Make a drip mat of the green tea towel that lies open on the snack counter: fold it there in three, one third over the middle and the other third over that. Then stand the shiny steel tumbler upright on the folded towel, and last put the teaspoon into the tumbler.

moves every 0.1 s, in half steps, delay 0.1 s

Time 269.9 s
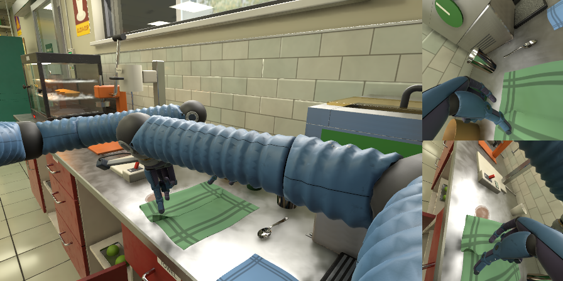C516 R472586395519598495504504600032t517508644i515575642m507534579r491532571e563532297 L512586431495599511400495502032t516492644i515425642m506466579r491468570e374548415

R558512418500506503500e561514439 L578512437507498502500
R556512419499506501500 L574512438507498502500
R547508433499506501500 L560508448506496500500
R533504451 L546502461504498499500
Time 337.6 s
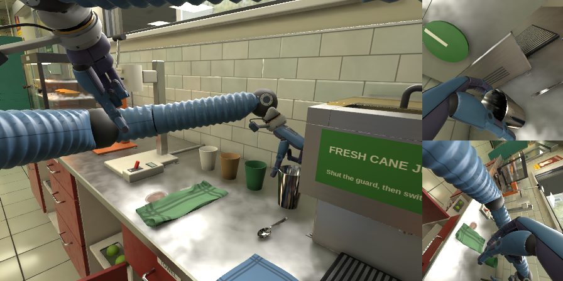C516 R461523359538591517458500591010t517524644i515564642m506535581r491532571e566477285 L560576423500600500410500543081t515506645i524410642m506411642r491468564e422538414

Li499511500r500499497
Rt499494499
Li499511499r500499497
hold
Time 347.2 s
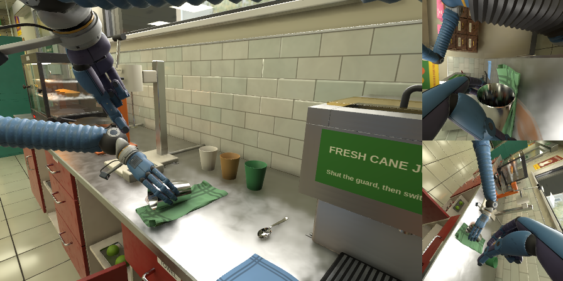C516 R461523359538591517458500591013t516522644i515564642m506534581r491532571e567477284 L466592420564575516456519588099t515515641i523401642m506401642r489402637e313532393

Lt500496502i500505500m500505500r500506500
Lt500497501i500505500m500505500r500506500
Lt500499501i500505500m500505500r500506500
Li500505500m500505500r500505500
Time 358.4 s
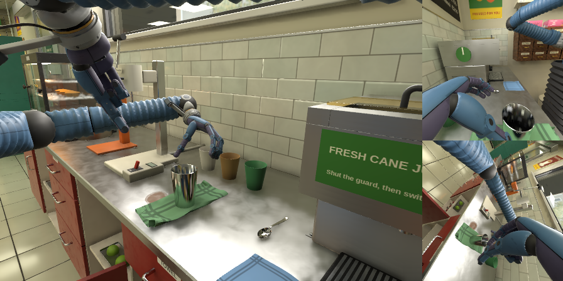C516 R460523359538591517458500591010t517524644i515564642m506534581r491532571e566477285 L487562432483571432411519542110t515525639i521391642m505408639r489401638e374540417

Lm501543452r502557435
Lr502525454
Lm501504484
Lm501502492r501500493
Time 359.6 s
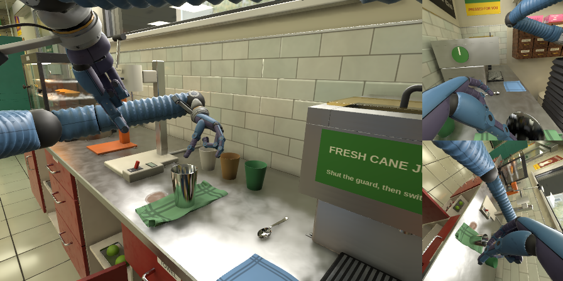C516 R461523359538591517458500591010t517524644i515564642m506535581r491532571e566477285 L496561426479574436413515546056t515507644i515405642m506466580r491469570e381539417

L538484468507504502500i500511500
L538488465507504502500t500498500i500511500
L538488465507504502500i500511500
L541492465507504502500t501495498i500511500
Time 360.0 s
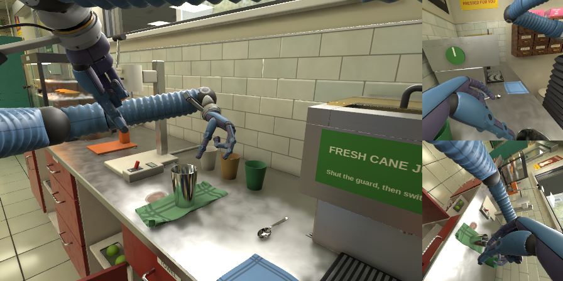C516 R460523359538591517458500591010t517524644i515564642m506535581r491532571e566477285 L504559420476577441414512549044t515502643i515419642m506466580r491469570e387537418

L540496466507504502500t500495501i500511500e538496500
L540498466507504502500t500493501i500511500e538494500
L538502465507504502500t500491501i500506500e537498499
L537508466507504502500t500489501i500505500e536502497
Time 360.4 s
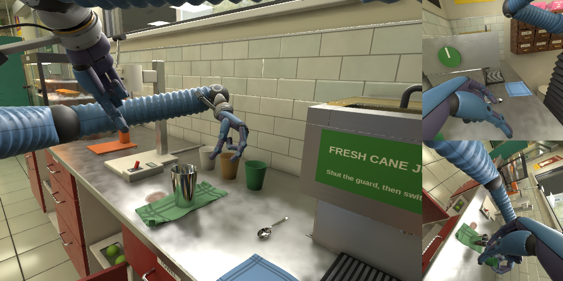C516 R460523359538591517458500591010t517524644i515564642m506535581r491532571e566477285 L512559414473579445415508553031t515496644i515433642m506466580r491469570e395536418

L537510466507504502500t499488501i500504500
L535516468507504502500t499488501
L533522468506504500500t499497501i500505499m501500499r500500499
L531524469506502500500t499501500i500501500m501501500r501500500
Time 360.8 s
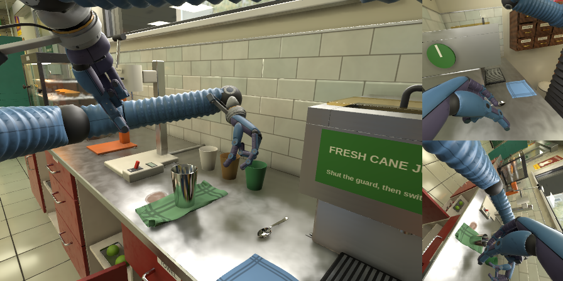C516 R460523359538591517458500591010t517524644i515564642m506534581r491532571e566477285 L520563407470581450417504556017t516484645i515438642m506465580r491469570e402537417

L530526470507502502500t499499499
Rt499494498 L528528472507504502500m500501501r500500501
L527530473e531506496
L527530473504502502500t498495500e530508494
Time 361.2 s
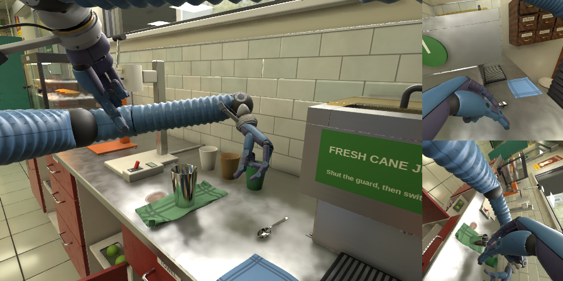C516 R460523359538591517458500591010t517524644i515564642m506534581r491532571e566477285 L526569402468583454418501558017t517484644i515439642m506465580r492469571e408539417

L527530473506502500500i500504499m500501499r500500499e529516493
L527530473506502500500t499499500i499500500m500501500r500500499e531516493
L527532473504504502500t499500500r500500499e533514492
L525532474504504502500t499497500i500498500r500500501e533514492
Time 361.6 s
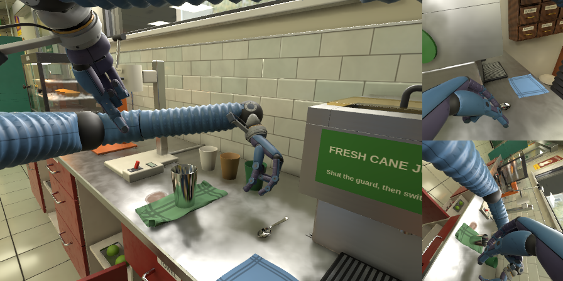C516 R460523359538591517458500591010t517524644i515564642m506534581r491532571e566477285 L532577397467584457419498559015t516482644i515440642m506464580r491469570e413541415

L525532474506502500500r500500501e530514491
L527530473506502500500
L527528473506502500500
L522526477504502502500
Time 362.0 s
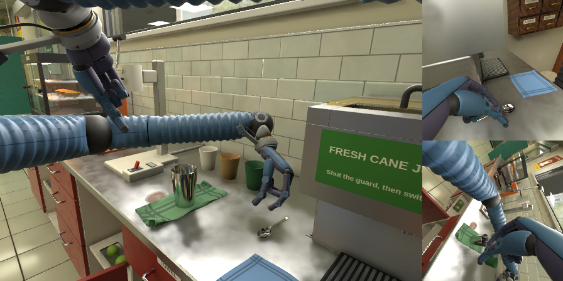C516 R460523359538591517458500591010t517524644i515564642m506534581r491532571e566477285 L537584392465585461421495561014t516481645i515438642m506464580r491469571e419543414

L518520481503502500500
L509510489
hold
hold
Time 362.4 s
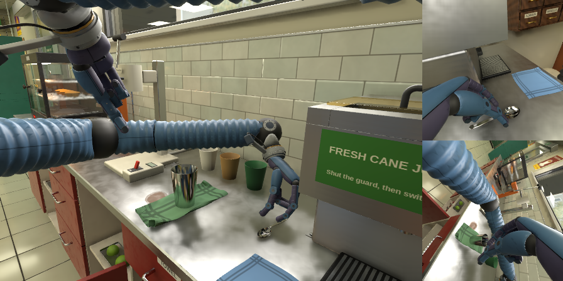C516 R461523359538591517458500591010t517524644i515564642m506534581r491532571e566477285 L540589390464585462421494561014t516481645i515438642m506464580r491469571e422545413

L503504497
L508514500500502500500
L511522501
L508524500501502501500
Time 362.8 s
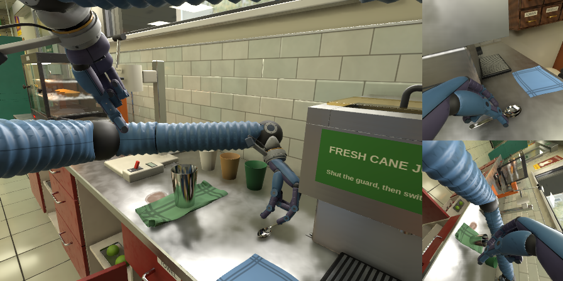C516 R460523359538591517458500591010t517524644i515564642m506534581r491532571e566477285 L542592390464585463422494562014t516481645i515438642m506464580r491469571e424546412

L504520499e514506495
L501516499
L500510497
L500508497
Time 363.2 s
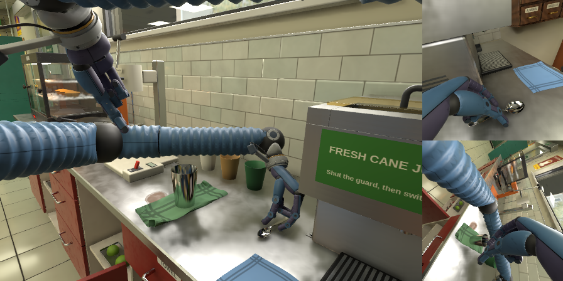C516 R460523359538591517458500591010t517524644i515564642m506534581r491532571e566477285 L542596391463585463422493563014t516481645i515438642m506464580r491469571e425548411

L500502497
hold
Li499499501
hold
Li499499501
L499502499t498495500i499503501
L499504499
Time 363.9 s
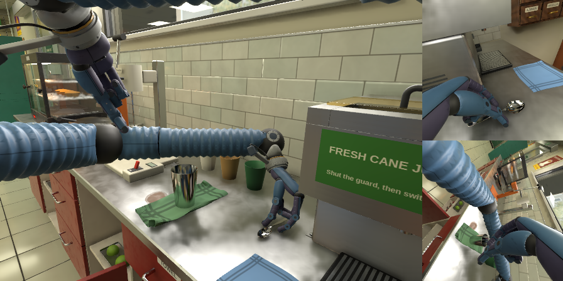C516 R460523359538591517458500591010t517524644i515564642m506534581r491532571e566477285 L543596390464585463422494563013t516480645i515439642m506464580r491469571e425548411

Li500504500
Lt499496500i500505500
Lt499496500i500505500
Li499504500
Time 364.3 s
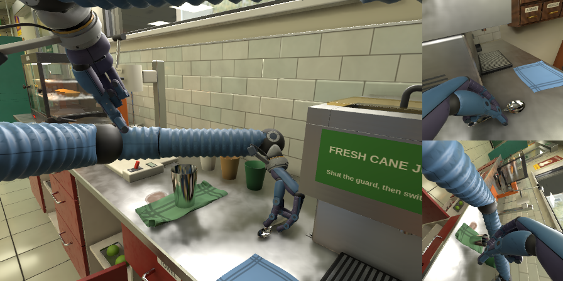C516 R460523359538591517458500591010t517524644i515564642m506534581r491532571e566477285 L543597390464585463422494563007t516477645i516445642m506464580r491469571e425548411

L497504497t499496499i499504500
Li499504500m500501501
Lt499496499
Lt499495499i500503501
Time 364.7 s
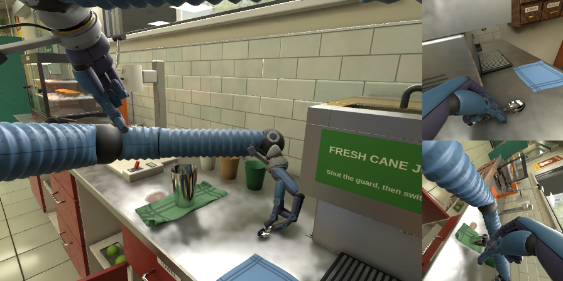C516 R460523359538591517458500591010t517524644i515564642m506534581r491532571e566477285 L543597390464585463422494563001t516473644i515450641m506464580r491469571e425548411

Lt499495499i500503501m500501501
Lt499499499i500498501
Lt499497500i500502499m500501500r500500499
Rt499494499 Lt498496500i500503498m500500496r500500496
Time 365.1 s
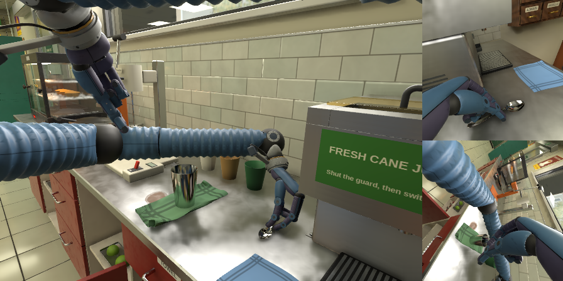C516 R460523359538591517458500591010t517524644i515564642m506534581r491532571e566477285 L543597390464585463422494563000t517470644i516450642m506464581r491469571e425548411

L497502497t498495500i500505498
Rt498495499 L499498499t499495500i500504499m500500496r500500496
L499492499m501500496r500499496
L499484499
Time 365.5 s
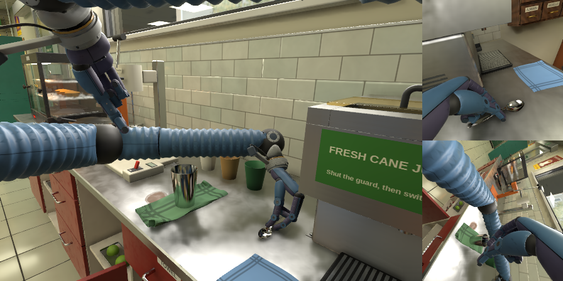C516 R460523359538591517458500591012t517522644i515564642m506534582r491532571e566477285 L543596391463585463422494563000t516470644i515451642m506464578r491468565e425548411

L499474496t499496500m500500496r500499497
L499458496t499497500i501503499m500500496r500499499
L500448497e507482502
L500452497e507480502
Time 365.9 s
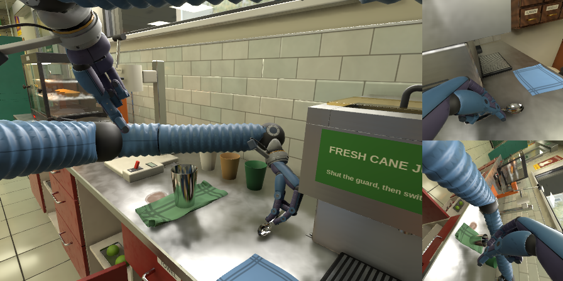C516 R460523359538591517458500591012t516522644i515564642m506534582r491532571e566477285 L542589391463586463422494563000t517470644i516451642m506463576r491467563e424545412

L500466497m500501497e506486500
L500480497
hold
hold
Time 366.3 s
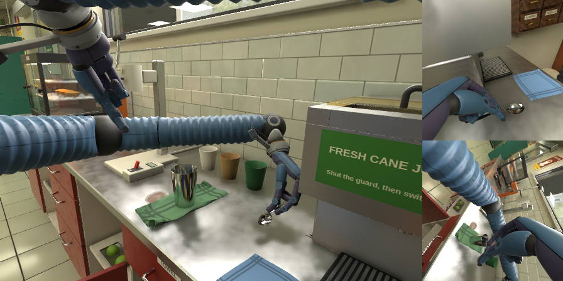C516 R460523359538591517458500591012t516522644i515564642m506534582r491532571e566477285 L543585390463585463422494563000t516470644i516451642m506464576r491467563e425542412

L489474502502504493500
L477452507504508483500
L462428515508512473500
L455414516510514469500e440476517
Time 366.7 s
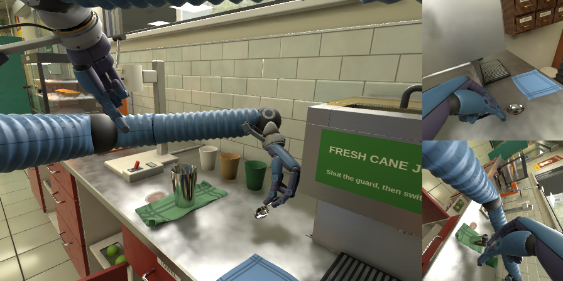C516 R461523359538591517458500591012t516522644i515564642m506534582r491532571e566477285 L539577393471590468425500567000t516470644i516451642m506464576r491467563e418541414

L451406520510514466500e434474517
L451408520509516468500e436478513
L444418524509516468500e432484511
L438428530510516466500
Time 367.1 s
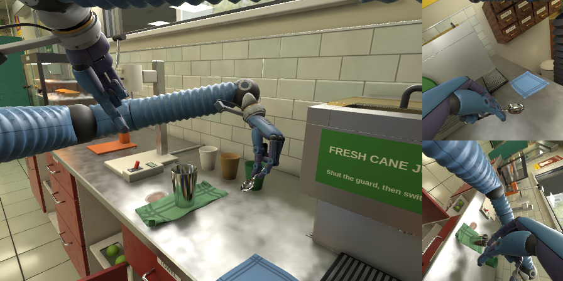C516 R460523359538591517458500591012t516522644i515564642m506534582r491532571e566477285 L529559398492597477435512575000t516470644i516451642m506464576r491467563e402535418

L429444535510516466500
Rt499496498 L423456538509516468500
L417474540508514471500e405510497
L416486541508514471500e404510493
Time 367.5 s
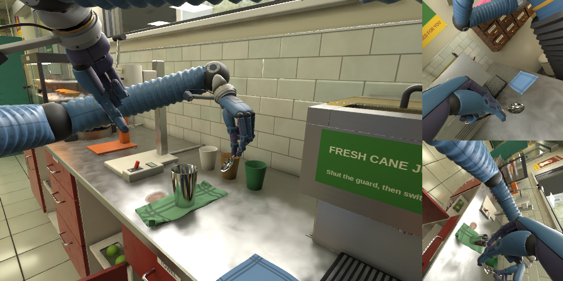C516 R460523359538591517458500591011t517523644i515564642m506534582r491532571e566477285 L514550407513598484448520583000t516470644i516451642m506464576r491467563e382535418

L416494541508514473500e406512489
L416496541508512473500e411512486
L417498543507512475500e410512482
L419498542507512475500e417508481
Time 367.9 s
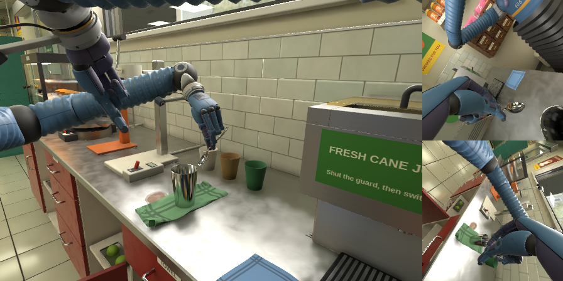C516 R460523359538591517458500591011t517524644i515564642m506534582r491532571e566477285 L497550417532594488460525588000t516470644i516451642m506464576r491467563e361537415

L432498535507510478500e429504481
L448500526505508485500
L474496513
L493496501501502499500
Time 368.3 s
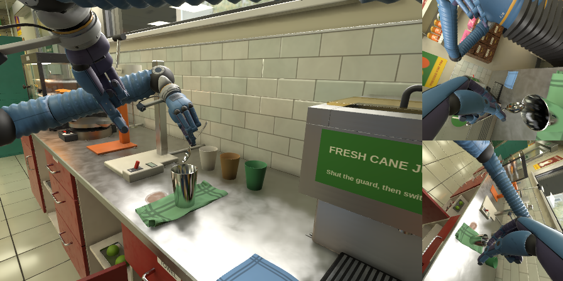C516 R460523359539591517458500591011t517524644i515564642m506534582r491532571e566477284 L486550424543590489469526591000t516470644i516451642m506464576r491467563e350538412

hold
L500496497
L499498499
L497508497501500499500
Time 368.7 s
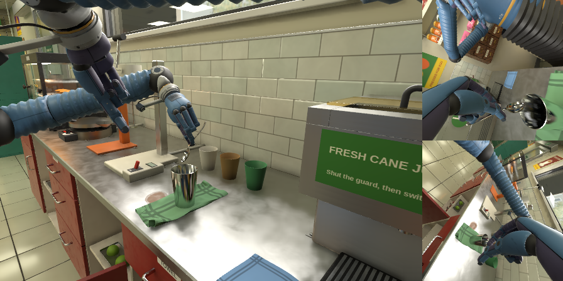C516 R461523359538591517458500591011t517524644i515564642m506534582r491532571e566477285 L486550424543590489469525592000t516470644i516451642m506464576r491467563e350538412

L495522494503500497500
L493534493504500496500
L493544493505498493500
L493548493505498493500
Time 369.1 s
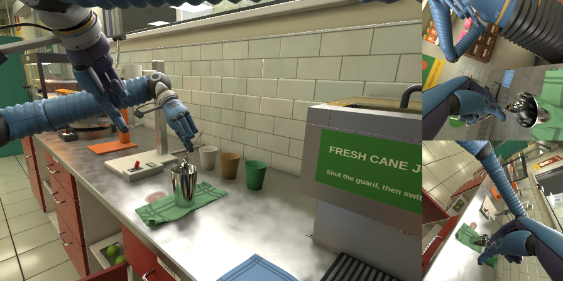C516 R460523359538591517458500591011t517524644i515564642m506534582r491532571e566477285 L485557423546589492469524592000t516470644i516451642m506464576r491467563e346540410

L490546492504500496500
L490544492503500497500e482506492
L490544492e485508492
L492538494e489508494
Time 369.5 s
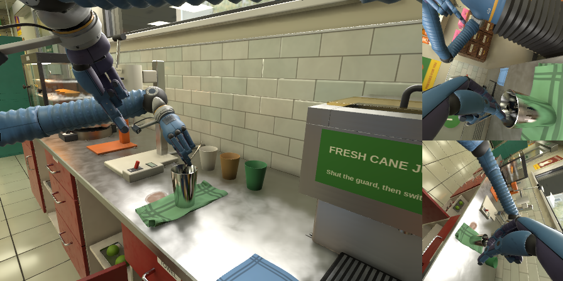C516 R460523359538591517458500591011t517524644i515564642m506534582r491532571e566477284 L483568422548588494470523592000t516470644i516451642m506464576r491467563e341541408

L493534495
L496528496
L499522496
L499516496
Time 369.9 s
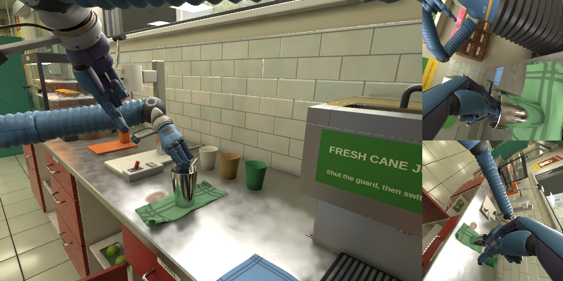C516 R460523359538591517458500591011t517524644i515564642m506534582r491532571e566477284 L482575422548588494470523592000t516470644i516451642m506464576r491467563e340543407

L499510496
hold
hold
L500496497
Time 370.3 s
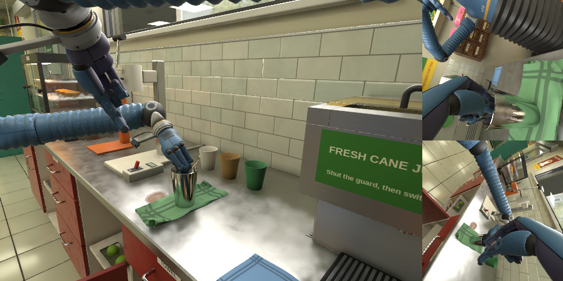C516 R460523359538591517458500591011t517524644i515564642m506534582r491532571e566477285 L482577422548588494470523592000t516470644i516451642m506464576r491467563e340543407

hold
Lt500497500
Lt500499500i500501500m500500499
Lt500501500i500499500m500500499
Lm500500499
Lt499501500i500499500m500500499
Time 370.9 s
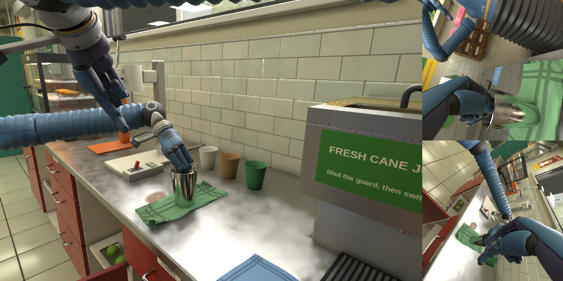C516 R460523359538591517458500591011t517524644i515564642m506534582r491532571e566477285 L482577422548588494470523592000t517471644i516450642m506464576r491467563e340543407

Lt499501500i500499500
Lt499504500i500497500
Li500494500m500501501r500501503
Lt498502500i499494500m500502503r500501505
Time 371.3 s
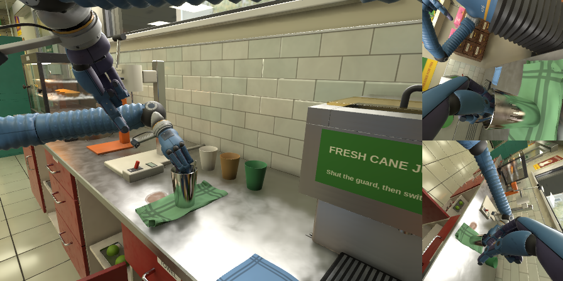C516 R460523359538591517458500591011t517524644i515564642m506534582r491532571e566477285 L482577422548588494470523592002t517473644i516448642m506464576r491467563e340543407

Lm500501503r500501506
Lr500501504
Lm501500502
Lr500500501
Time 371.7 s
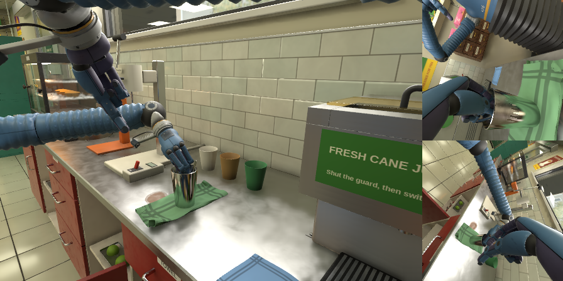C516 R460523359538591517458500591011t517524644i515564642m506534582r491532571e566477285 L482577422548588494470523592005t517474644i515443642m507465579r491468570e340543407

Lr500500501
Lt499500499m500500502
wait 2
L497488497
L496480496
L495470494
